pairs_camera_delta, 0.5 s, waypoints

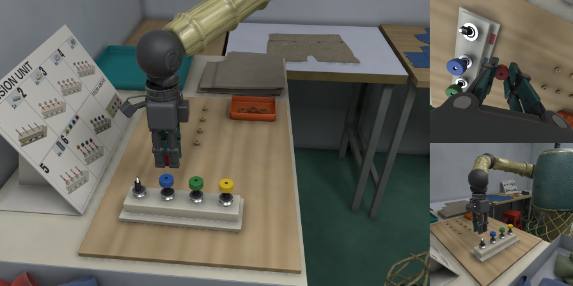R -100 26 872, 0 82 58, 5 -57 82, 23. Base. Camera 1426, 0 -81 -58

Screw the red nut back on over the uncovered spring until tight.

position x=-46 y=+1 z=-69 rotation rx=+0.2 ry=+0.0 rz=+0.0 grip=-5 | base forward=+0 left=+0 turn_left=+0.0
